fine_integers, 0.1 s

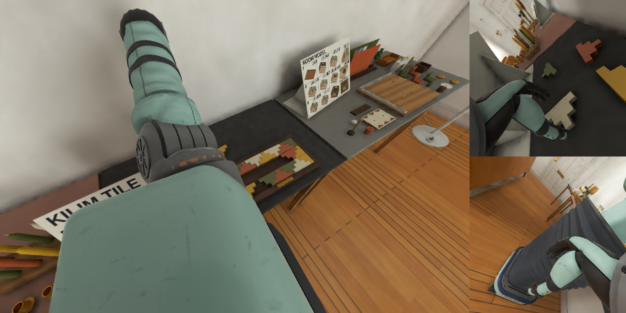R 253 -232 65, 0 0 -100, -98 22 0, 65, tips 13 1 105, 18 78 105, 3 78 105. L -57 537 49, 0 0 -100, 91 41 0, 66, tips 13 0 105, 18 -79 105, 4 -78 105. Base. Head 66 54. Camera 49 68 635, 19 54 -82, 91 -41 -5
25265,-23152,6477,-19622,24505,-57,6476,1284,59,10478,1779,7799,10533,329,7791,10524,-5726,53688,4863,-17073,-26328,53,6556,1269,-18,10464,1783,-7866,10533,353,-7802,10545,0,0,0,11513,9437

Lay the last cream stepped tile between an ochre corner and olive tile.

25278,-23164,6471,-19623,24505,-51,6445,1292,70,10481,1771,7774,10520,335,7813,10525,-6063,53854,4697,-17294,-26165,-63,6575,1258,-49,10466,1786,-7878,10530,355,-7802,10541,-1,-2,2,11510,9437
